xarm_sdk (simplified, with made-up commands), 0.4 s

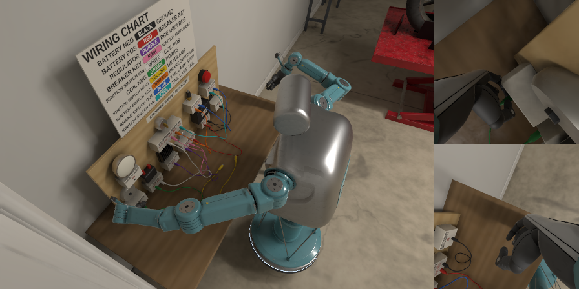R 393 -457 967, 44 80 -41, 9 -49 -87, 10, tips 17 29 107, 18 65 108, 7 43 74. L 616 437 854, 17 -84 -51, 0 -52 85, 0, tips 17 -36 106, 23 -57 109, 7 -45 62. Base. Camera 15 678 1927, 35 -52 -78, -87 -49 -6
right.set_servo_cartesian([392.8, -457.2, 967.2, -115.4, -16.7, -21.3])
right.set_gripper_position(90)
right.move_thumb(17.5, 29.1, 106.5)
right.move_index(17.7, 65.1, 107.7)
right.move_middle(6.6, 43.2, 74.3)
left.set_servo_cartesian([615.8, 437.1, 853.9, 121.0, -5.2, 8.2])
left.set_gripper_position(3)
left.move_thumb(16.8, -35.8, 106.2)
left.move_index(23.0, -57.2, 109.4)
left.move_middle(6.6, -45.0, 62.4)
base.move(0.0, 0.0, 0.0)

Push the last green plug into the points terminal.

right.set_servo_cartesian([392.5, -457.5, 966.9, -115.3, -16.7, -21.3])
right.set_gripper_position(91)
right.move_thumb(18.1, 28.6, 106.1)
right.move_index(17.4, 65.5, 107.6)
right.move_middle(6.6, 43.3, 73.7)
left.set_servo_cartesian([616.3, 436.8, 855.3, 121.0, -5.5, 8.1])
left.set_gripper_position(49)
left.move_thumb(16.8, -31.6, 106.4)
left.move_index(24.4, -59.8, 109.6)
left.move_middle(6.5, -45.5, 62.7)
base.move(0.1, 0.0, 0.0)
